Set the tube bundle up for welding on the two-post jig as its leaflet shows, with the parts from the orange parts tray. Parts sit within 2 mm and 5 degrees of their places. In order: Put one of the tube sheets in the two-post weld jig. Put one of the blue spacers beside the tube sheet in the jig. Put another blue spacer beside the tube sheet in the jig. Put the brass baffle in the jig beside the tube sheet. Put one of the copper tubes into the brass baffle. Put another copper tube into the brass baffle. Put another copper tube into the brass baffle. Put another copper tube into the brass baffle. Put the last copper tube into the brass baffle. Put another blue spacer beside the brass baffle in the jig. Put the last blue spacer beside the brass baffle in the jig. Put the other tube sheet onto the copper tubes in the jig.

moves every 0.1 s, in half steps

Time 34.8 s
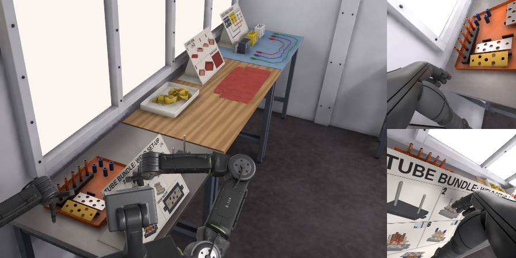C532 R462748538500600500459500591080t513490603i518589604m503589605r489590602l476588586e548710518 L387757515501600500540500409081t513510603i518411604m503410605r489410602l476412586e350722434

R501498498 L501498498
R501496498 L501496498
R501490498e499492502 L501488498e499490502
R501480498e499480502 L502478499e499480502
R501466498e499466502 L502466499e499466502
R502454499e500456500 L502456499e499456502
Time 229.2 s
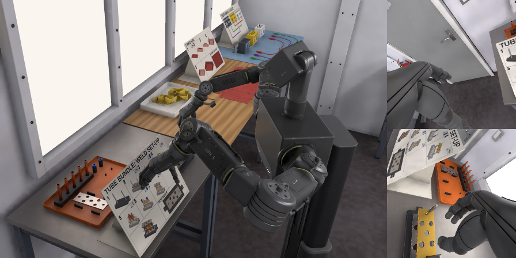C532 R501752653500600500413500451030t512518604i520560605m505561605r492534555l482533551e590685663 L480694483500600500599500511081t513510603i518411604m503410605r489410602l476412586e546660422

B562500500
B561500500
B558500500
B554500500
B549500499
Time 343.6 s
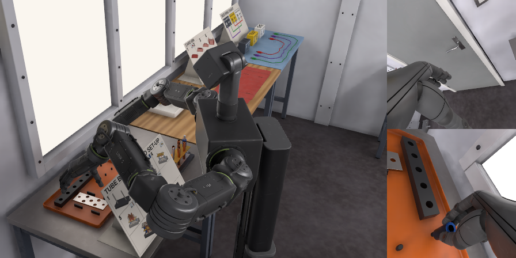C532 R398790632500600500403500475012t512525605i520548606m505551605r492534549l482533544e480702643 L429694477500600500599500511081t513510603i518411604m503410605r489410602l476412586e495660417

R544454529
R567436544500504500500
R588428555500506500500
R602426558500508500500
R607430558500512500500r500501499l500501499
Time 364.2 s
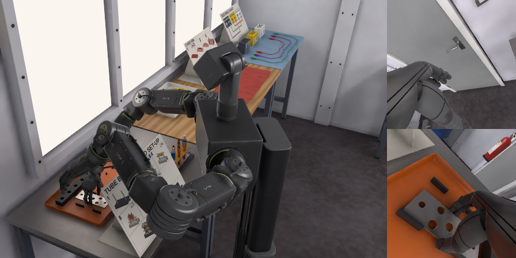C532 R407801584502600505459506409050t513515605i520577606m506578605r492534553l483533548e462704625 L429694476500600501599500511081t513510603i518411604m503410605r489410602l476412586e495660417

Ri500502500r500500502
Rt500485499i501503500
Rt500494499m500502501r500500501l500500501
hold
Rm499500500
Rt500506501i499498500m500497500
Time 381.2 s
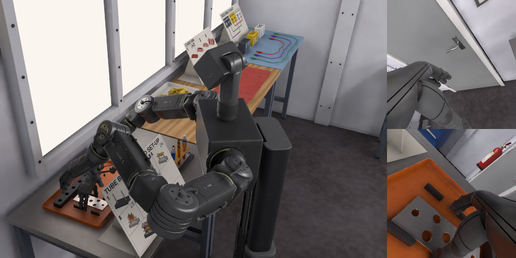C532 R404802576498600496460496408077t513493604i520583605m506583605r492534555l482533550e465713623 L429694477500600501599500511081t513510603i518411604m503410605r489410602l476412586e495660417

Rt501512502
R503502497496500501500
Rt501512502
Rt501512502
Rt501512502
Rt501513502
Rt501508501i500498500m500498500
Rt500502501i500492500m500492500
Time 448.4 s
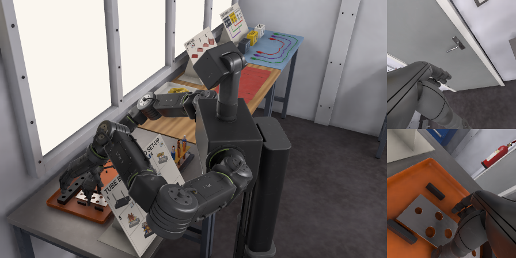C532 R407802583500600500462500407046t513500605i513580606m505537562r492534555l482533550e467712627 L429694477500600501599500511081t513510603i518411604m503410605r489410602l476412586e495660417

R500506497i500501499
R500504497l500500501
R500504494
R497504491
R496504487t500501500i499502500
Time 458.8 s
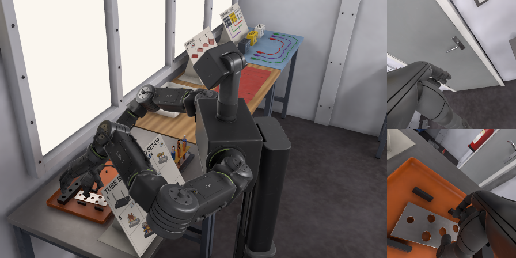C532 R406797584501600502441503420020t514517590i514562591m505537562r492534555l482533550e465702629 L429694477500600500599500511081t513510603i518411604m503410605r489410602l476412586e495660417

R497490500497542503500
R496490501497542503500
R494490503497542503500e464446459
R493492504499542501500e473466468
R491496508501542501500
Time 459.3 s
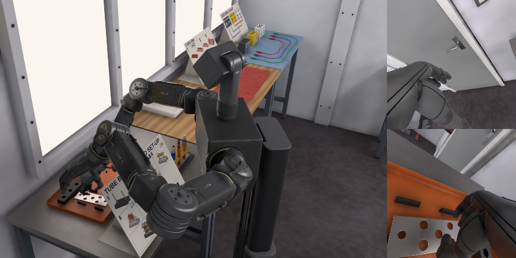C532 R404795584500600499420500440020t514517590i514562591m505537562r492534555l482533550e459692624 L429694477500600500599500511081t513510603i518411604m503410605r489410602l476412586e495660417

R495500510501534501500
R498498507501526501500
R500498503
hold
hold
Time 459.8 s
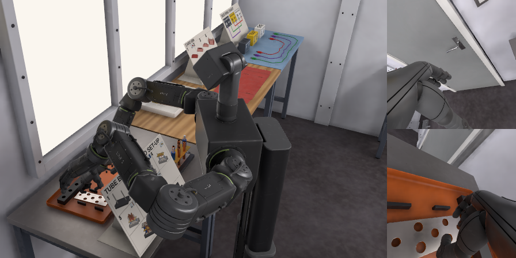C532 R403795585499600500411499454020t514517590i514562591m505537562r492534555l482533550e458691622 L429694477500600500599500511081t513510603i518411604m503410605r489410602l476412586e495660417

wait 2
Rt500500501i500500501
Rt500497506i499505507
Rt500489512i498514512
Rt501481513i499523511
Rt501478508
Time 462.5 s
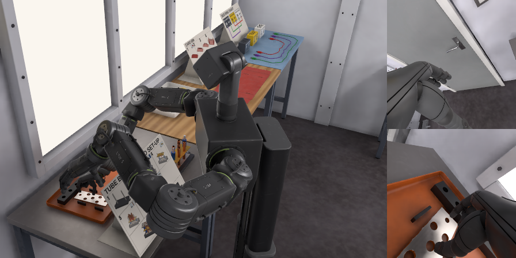C532 R399796587493600502401492515031t513509605i513569605m505537562r492534556l482533550e461702623 L429694477500600501599500511081t513510603i518411604m503410605r489410602l476412586e495660416

R496502504500528503500
R499500501
hold
hold
hold
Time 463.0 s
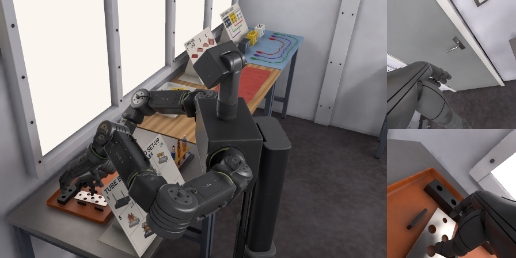C532 R397796587492600503405491530032t513509605i513569605m505537562r492534556l482533550e461704622 L429694477500600501599500511081t513510603i518411604m503410605r489410602l476412586e495660416

R501502501
R501506501501502501500
R501510501
R501510501501502504500
R503510500
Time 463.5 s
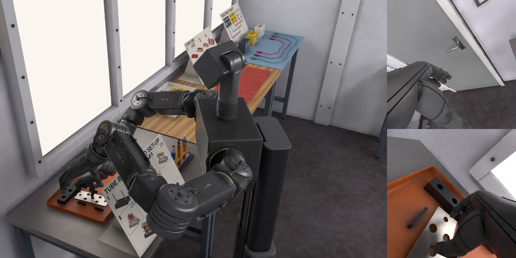C532 R397798587490599503405490531032t513509605i513569605m505537562r492534556l482533550e461705621 L429694477500600501599500511081t513510603i518411604m503410605r489410602l476412586e495660416

R503510500501500504500
R503508500
R503508500
R503506500
R503506500
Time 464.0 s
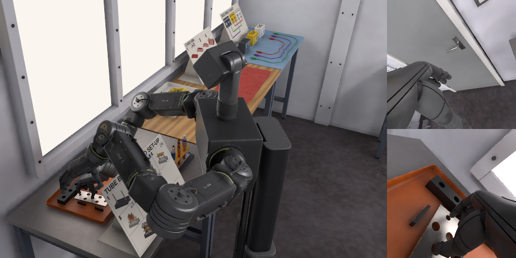C532 R397800587489599504405489531032t513509605i513569605m505537562r492534556l482533550e461707620 L429694477500600501599500511081t513510603i518411604m503410605r489410602l476412586e495660416

R501504501
R501504501
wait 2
R501500499
hold
Rt500501499
Rt500501499
Rt500494500i500506500
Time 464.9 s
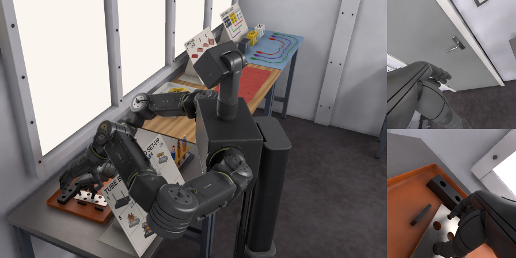C532 R397801587489599504405489531032t513509604i513569605m505537562r492534556l482533550e461708620 L429694477500600501599500511081t513510603i518411604m503410605r489410602l476412586e495660416

R503500500499500499500t500493500
Rt500494500
Rt500489500i500507500
Rt500487499i500507500
Rt500486499
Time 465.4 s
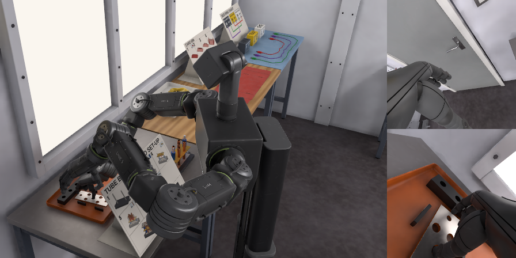C532 R397801587490599503405490531044t512501605i513580606m505537562r492534556l482533550e461708620 L429694477500600501599500511081t513510603i518411604m503410605r489410602l476412586e495659416

Rt501489498
Rt501493498
hold
Rt500497499
R503500500500502500500t500499500
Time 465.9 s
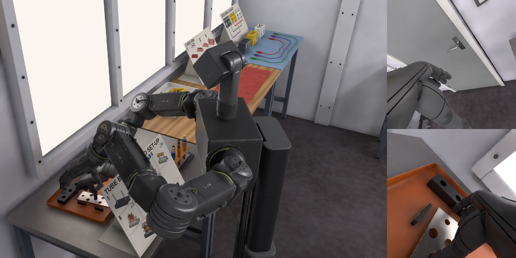C532 R397801587490599503405490531054t513492603i513582605m505537562r492534556l482533550e461708620 L429694477500600501599500511081t513510603i518411604m503410605r489410602l476412586e495660416

R503500500500502497500
R503500500499500496500t500501500
R500502500497500494500t500502500
R500502500497500494500t500502500
R499502501497500494500
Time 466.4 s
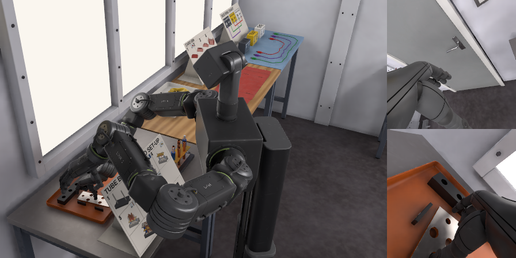C532 R397801587494600502405493531053t513493604i513582605m505537562r492534556l482533550e460708620 L429694477500600501599500511081t513510603i518411604m503410605r489410602l476412586e495660416

R500502500499500493500t500503501
R500502500499500493500t500504501
R500502500499500493500
R500502500497500494500t500504501
R500502500497500494500t500504501
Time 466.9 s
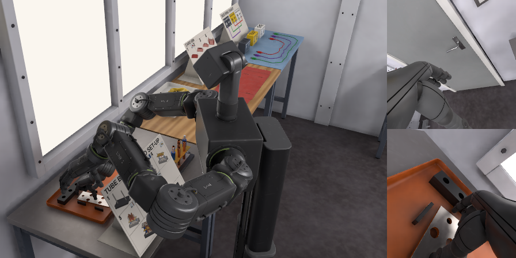C532 R397802587499600501405498531052t512495604i513582605m505537562r492534556l482533550e460707619 L429694477500600501599500511081t513510603i518411604m503410605r489410602l476412586e495660416

R501500501t500505501
hold
R501500501
hold
Rt500504501
Rt500502500i500497500
Rt500501500i500492500
Rt500502500i500498500
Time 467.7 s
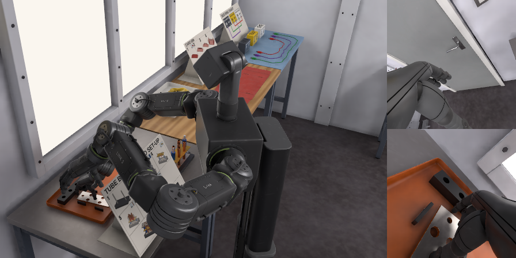C532 R397802587500600500405500531049t513496604i513579605m505537562r492534556l482533550e460707619 L429694477500600501599500511081t513510603i518411604m503410605r489410602l476412586e495660416

Rt500507501i500495501m500500499r500500499l500500499
Rt500512502i500491502m500500497r500500497l500500498
Rl501500498
Rt501511501i501490501m500500497l501500498
Rm500500497r500500498l501500498
Rr500500498l500500498
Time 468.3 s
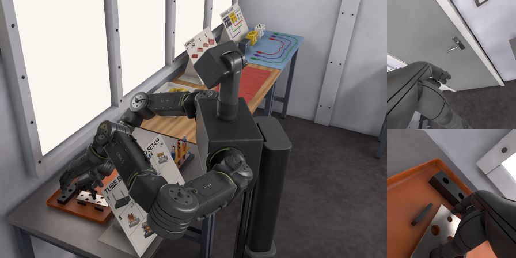C532 R397802587499600500405499531043t513501605i513577606m505537558r492534553l483533547e460707619 L429694476500600501599500511081t513510603i518411604m503410605r489410602l476412586e495660416

Rt500509500m500500497r500500498l500500498
R503504500
R503506500m500500498r500500498l500500498
Ri500492500m500500498r500500498
hold
hold
Rt501510500i501490500m500501498r500501499l500501499
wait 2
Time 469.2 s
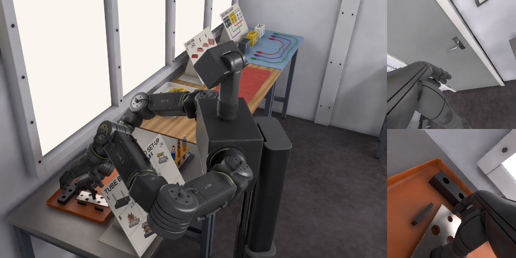C532 R397802587499600500405499531044t512501604i513577605m505538552r492534548l482534543e460707619 L429694477500600501599500511081t513510603i518411604m503410605r489410602l476412586e495660417

Rt501512500i501489500r500501499l500501499
Rt501515500i501485500m500500501
Rt501525499i501475499r499501500l500501500
Rt502532496i502468496r499501500
Rt502532496
Rt502533496i503468496r500501499
Rm500500499
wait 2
R503502500t501516500i501484500
R506500500t499500500i499500500m500500501
Rt500499500i500501500
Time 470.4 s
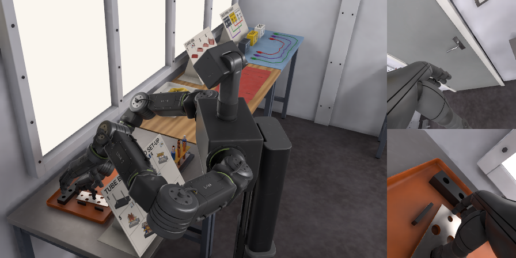C532 R397802587500600500405500531044t512501605i512578605m505538553r492536547l482535543e460707619 L429694476500600501599500511081t513510603i518411604m503410605r489410602l476412586e495660417

Rt500498500i500501500
Rt500498500i500501500
Rt500497500i500502500
R503502500499500499500t500497500i500502500
R503502500499500496500t500497500i500502500
R503504500t500497500
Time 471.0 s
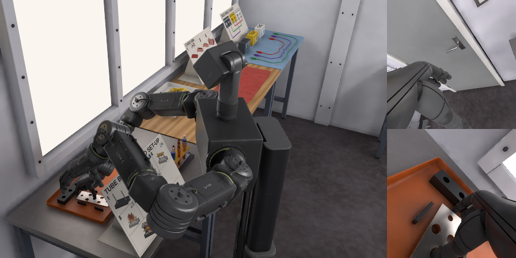C532 R397802587501600500405501531048t512499605i512581605m505538553r492536547l482535543e460707619 L429694477500600501599500511081t513510603i518411604m503410605r489410602l476412586e495659416

R503504500497500494500t500497500
R503506500t500497499
R504506499499500496500t500497499
Ri501500501
Ri501499501
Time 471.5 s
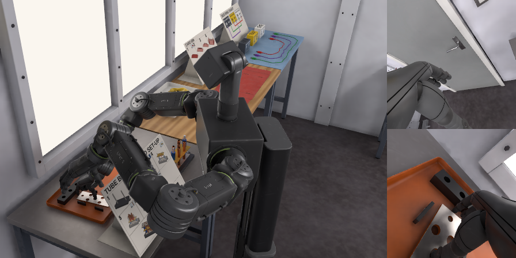C532 R398802587502600499405502531050t512498605i511582605m505538553r492536547l482535543e460707619 L429694476500600501599500511081t513510603i518411604m503410605r489410602l476412586e495660417

hold
hold
Rt500501500m500499509r500498508l500498507
Rt500505500i501494500
Ri501490500
Rt500505500i501489500
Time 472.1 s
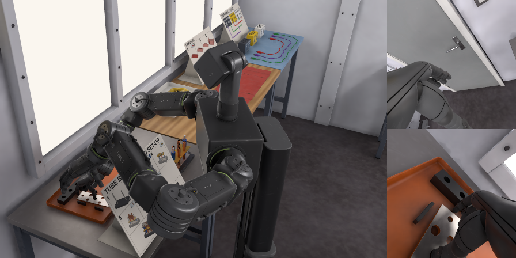C532 R398802587502600499405502531047t512500604i511582605m505537562r492534555l482533550e460707619 L429694476500600501599500511081t513510603i518411604m503410605r489410602l476412586e495660417

R504506502t500502500i501497501
Rt501507501i502493502m500500499r500500499l501500499
Rt501511501i502489502m500500497r500500497l501500498
hold
Rt500509500i501487501m500500497l501500498
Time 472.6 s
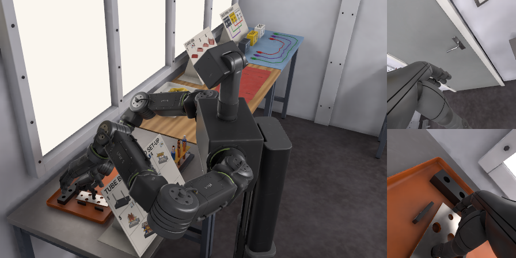C532 R398802587502600499405502531041t513505605i512581605m505537559r492534553l483533548e460707619 L429694476500600501599500511081t513510603i518411604m503410605r489410602l476412586e495660416

Rm500500497r500500498l500500498
Rr500500498
Rm500500497r500500498l500500498
Ri501486502r500500498l500500498
hold
Rm500500498r500501498l500501498
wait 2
R506508500500500500500m500501498r500501499l500501499
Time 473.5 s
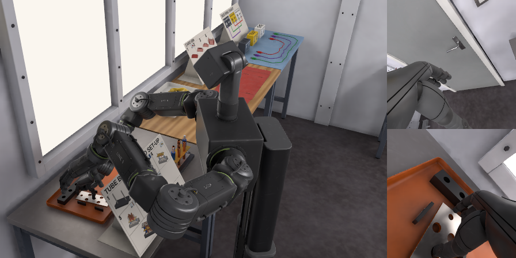C532 R398802587502600499405502531041t512505605i512581605m505537554r492535548l482534544e460707619 L429694476500600501599500511081t513510603i518411604m503410605r489410602l476412586e495660417

R506510500501500504500
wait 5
Rt501515499i501481500m500500501
Rt502521498i502475499
Rt502522498i502474499r500501499
Rt502523498
R504510499m500500499
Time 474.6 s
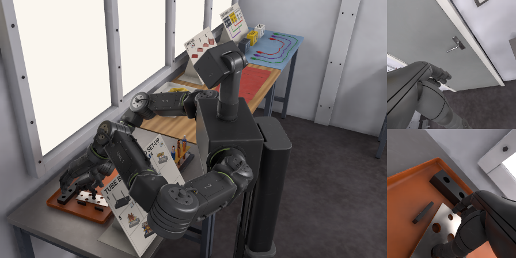C532 R398802587500600500405501531041t513505605i512580605m505538553r492536547l482535543e460707619 L429694476500600501599500511081t513510603i518411604m503410605r489410602l476412586e495660417

hold
hold
hold
R503508500
R503506500
R503504500
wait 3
R504502499
hold
R503500500
hold
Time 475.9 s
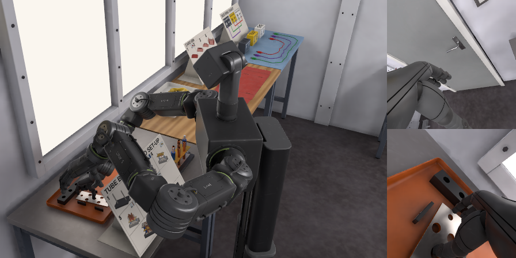C532 R398802587500600500405501531041t513505605i513579605m505538552r492536547l482535543e460707619 L429694477500600501599500511081t513510603i518411604m503410605r489410602l476412586e495660416

R503498500501500501500
hold
R504496499501500504500
hold
R504496499501500504500
R504496499501500504500
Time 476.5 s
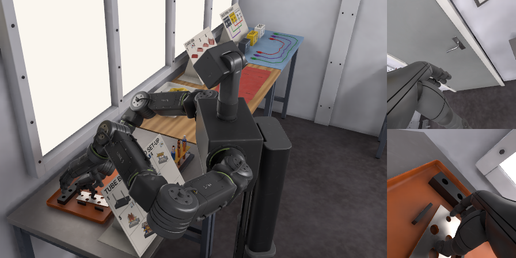C532 R398801587498600500405498531031t513511605i513572606m505538552r492536547l482535543e460707620 L429694477500600501599500511081t513510603i518411604m503410605r489410602l476412586e495659416

hold
Rt501516497
Rt501514498i501484499
Rt501512498i501486499
Rt500509499i500489499
Rt500506500i500492500
R501498501t500502500i500495500m500500501
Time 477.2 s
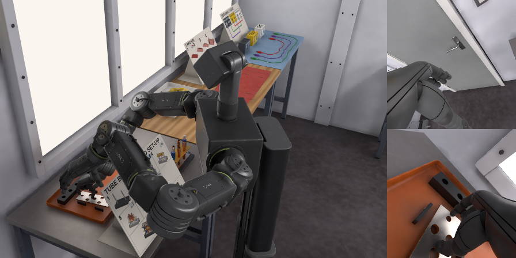C532 R398801587498600501405498531031t513511604i513573606m505538552r492536547l482535543e460707620 L429694477500600501599500511081t513510603i518411604m503410605r489410602l476412586e495660416

R501490501t500501500i500498500r500499501
R501482501500496500500t500499500i500499500m500499503r500499502l500499501
R501476501500488500500t500498500i500501500m500499503r500499503l500499502
R504476502500478500500t500496500i500501499m500499509r500498507l501498507e500476514
R506480500500470500500m500499507
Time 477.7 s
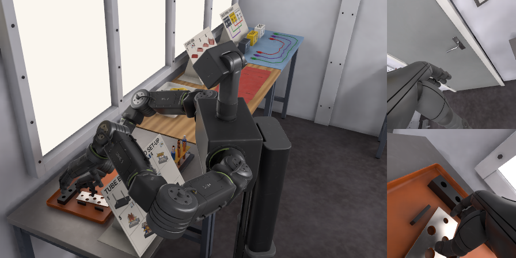C532 R398798587498600501404498526032t513509605i513572606m505537557r492535551l482533546e461704622 L429694477500600501599500511081t513510603i518411604m503410605r489410602l476412586e495660416

R506486500500464500500m500500505
R506490500500462500500m500500502l500500501
R507492502501462499500t500499500r500500501
R507492502500462497500e512494519
R507492502499462499500
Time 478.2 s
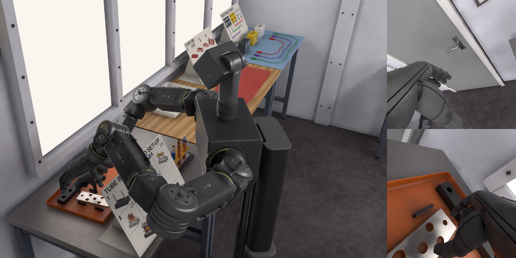C532 R399796587498600501400498501034t513507605i513572605m505536562r492533555l482533550e462701626 L429694477500600501599500511081t513510603i518411604m503410605r489410602l476412586e495660417

R510494502499462499500
R510494502500462500500
R511496500500462500500
R513496502499462499500
R514498503499462499500
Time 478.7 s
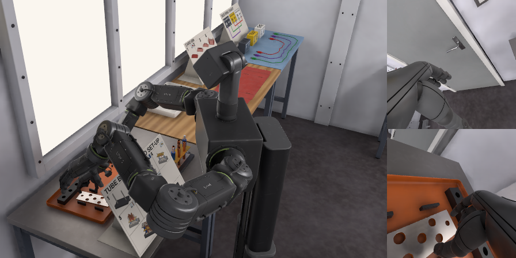C532 R400795587499600500403499478034t513507605i513572605m505536562r492533555l482533550e464699629 L429694477500600501599500511081t513510603i518411604m503410605r489410602l476412586e495660416

R513496502499466499500e499488501
R510498502500474500500
R507498502500482500500
hold
hold
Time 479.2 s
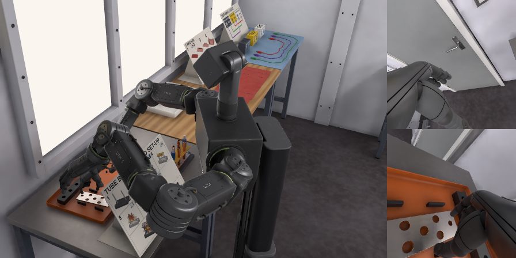C532 R402795588499600500409499458034t513507605i513572605m505536562r492533555l482533550e464697630 L429694477500600501599500511081t513510603i518411604m503410605r489410602l476412586e495659416

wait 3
Rt500498500i500502501
Rt500493501i500508501
Rt500487500i500512500
Rt500486499i500512499
Rt500489498i500510498
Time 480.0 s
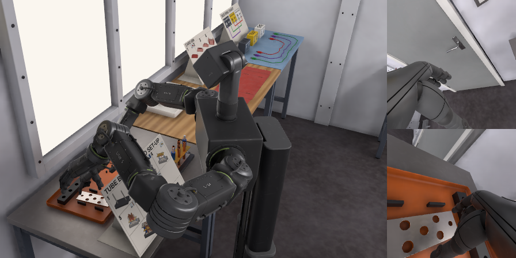C532 R402795588500600500409499458052t513495605i513584605m505536562r492533555l482533550e464697629 L429694477500600501599500511081t513510603i518411604m503410605r489410602l476412586e495659416

hold
hold
hold
R504498499500494500500t500502501i500497501
R507498499500488500500t500508501i500492501
R510498499500478500500t500511498i500489497
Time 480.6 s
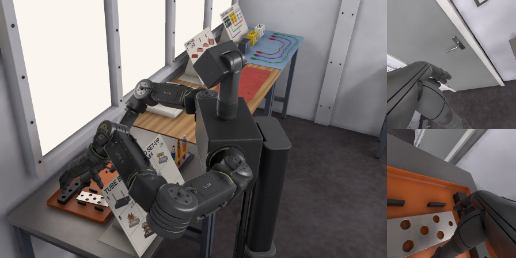C532 R402795588500600500410500457059t513490604i513588604m505536562r492533555l482533550e464697629 L429694477500600501599500511081t513510603i518411604m503410605r489410602l476412586e495659416

R513500499500470500500t500512494i500488492
R513502499500466500500i500488487
R513502499500464500500t501503495i501490490
R513502499499464501500i501490494
R514504500499462501500t499495490i501490498
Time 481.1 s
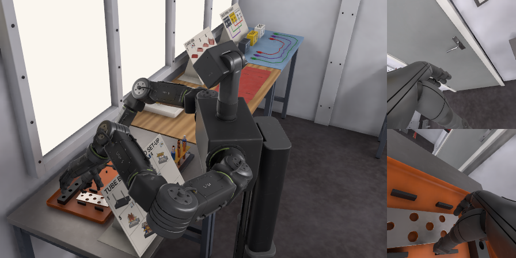C532 R404795587500600499421499439031t513509607i513568592m505536562r492533555l482533550e462694627 L429694477500600500599500511081t513510603i518411604m503410605r489410602l476412586e495659416

R516504502499462501500t499500488i501489500
R514506503500462500500t500507491i501495500
R513506502500462500500t500511494i500496500e491506484
R511508500500462500500t501510497
R513512502499464501500t501510499
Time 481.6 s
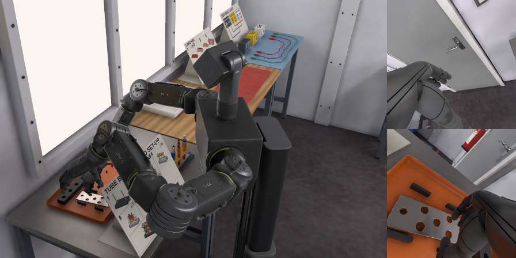C532 R406797588499600499442498419019t513515591i514556592m505536562r492533555l482533550e460694625 L429694477500600501599500511081t513510603i518411604m503410605r489410602l476412586e495659416

R513518502499466501500t500503500i500498499e502532493
R511522503499470501500t500502499i501494498m500500498r500501499l500500499
R511524503499474501500t500501500i500500501m500501500r499500500l500500501
R508520503499480501500t501504500i500501501l500500501
R507514502499486501500t500503500i500500499m500500501l500500501e503528494
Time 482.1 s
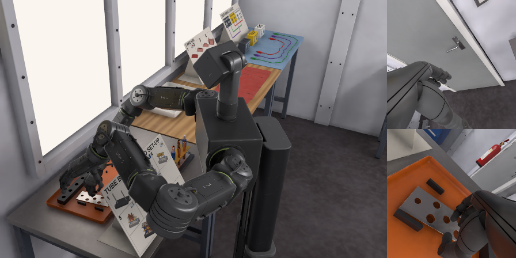C532 R408801588499600497460497409012t514521590i515555592m505537562r491534555l482533550e460700623 L429694477500600501599500511081t513510603i518411604m503410605r489410602l476412586e495660416

Ri500501500
R503502500t500501500
Rr501500500
hold
hold
R503500500500498500500
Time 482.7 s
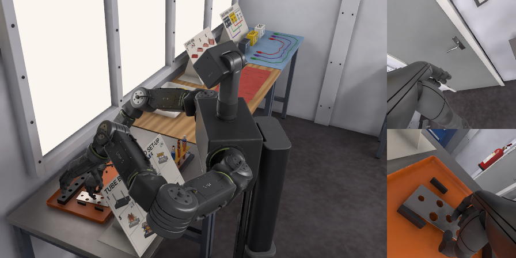C532 R408802588498600497462496407010t514523590i515555592m505536562r492534555l482533550e461702623 L429694477500600501599500511081t513510603i518411604m503410605r489410602l476412586e495659416

R501502499499494501500
R501504499497492500500e503518497
R501504499496492501500
R501504499496492501500
R501504499497492503500
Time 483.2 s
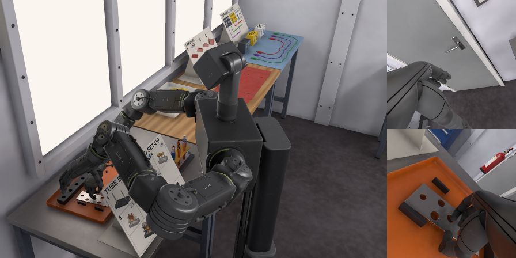C532 R408803588498600495467495406010t514523590i515555592m505536562r492534555l482533550e461705623 L429694477500600501599500511081t513510603i518411604m503410605r489410602l476412586e495660417

R501504499499492501500e503520494
R501502499499492501500
R501504499
R501504499
R503504500
